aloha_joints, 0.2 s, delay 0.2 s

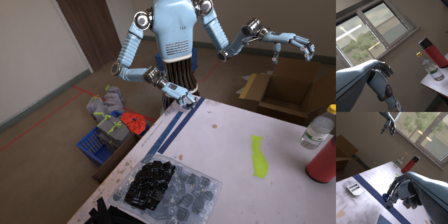R joints 28 44 -26 113 57 -53 -9, 519 -62 779, 4 5 -100, 63 77 7, 24, tips 16 68 126, 25 108 128, 6 110 128, -10 63 59, -22 62 51. L joints 23 23 24 124 -3 -74 17, 574 430 954, 36 21 -91, -79 -45 -42, 108, tips 16 -23 126, 25 -155 127, 6 -155 127, -11 -156 122, -28 -156 103. Torso joints 308. Camera 1179 -195 1404, -72 3 -70, 19 97 -15
[0.404, 0.397, 0.418, 2.160, -0.047, -1.297, 0.296, 1.00, 0.016, -0.023, 0.126, 0.025, -0.155, 0.127, 0.006, -0.155, 0.127, -0.011, -0.156, 0.122, -0.028, -0.156, 0.103, 0.495, 0.773, -0.454, 1.973, 0.989, -0.921, -0.149, 0.22, 0.016, 0.068, 0.126, 0.025, 0.108, 0.128, 0.006, 0.110, 0.128, -0.010, 0.063, 0.059, -0.022, 0.062, 0.051, 0.308]

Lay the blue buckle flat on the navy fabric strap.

[0.404, 0.397, 0.418, 2.161, -0.046, -1.297, 0.296, 1.00, 0.016, -0.023, 0.126, 0.025, -0.155, 0.127, 0.006, -0.155, 0.127, -0.011, -0.156, 0.122, -0.028, -0.156, 0.103, 0.467, 0.666, -0.477, 2.006, 0.728, -0.953, 0.045, 0.09, 0.017, 0.078, 0.125, 0.024, 0.102, 0.127, 0.007, 0.102, 0.126, -0.010, 0.065, 0.058, -0.021, 0.062, 0.051, 0.308]
